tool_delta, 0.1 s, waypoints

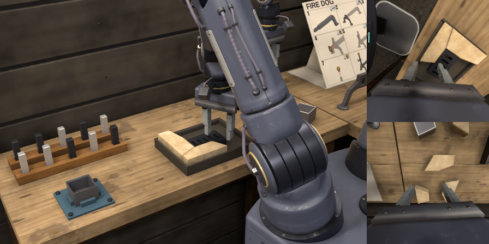R 238 519 1327, 0 100 -1, -80 -1 -60, 73. L 72 569 1004, 1 100 -1, -86 1 51, 51. Base. Camera 644, -1 47 88, 100 3 0

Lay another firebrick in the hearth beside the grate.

R464481532501500500500 L481490500500500474506 B500500500
